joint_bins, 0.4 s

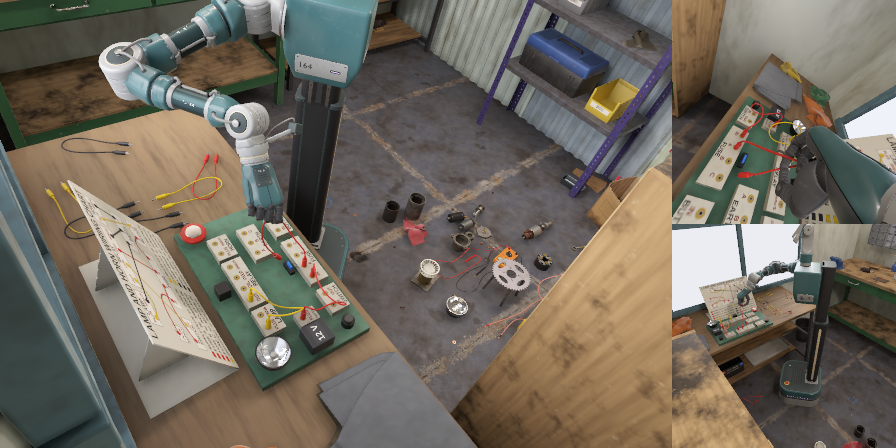R joints 71 42 -80 119 51 -66 44, 487 1 960, -1 1 -100, 81 59 0, 0, tips 17 42 107, 20 51 108, 6 45 63, -10 43 56, -22 42 51. Torso joints 722. Base. Camera 1211 182 1791, -67 -3 -74, -19 97 14

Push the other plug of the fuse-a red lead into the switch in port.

128 132 130 135 124 122 138 0 128 128 128 128 128 128 128 128 128 128 128 128 128 128 128 128 128 128 128
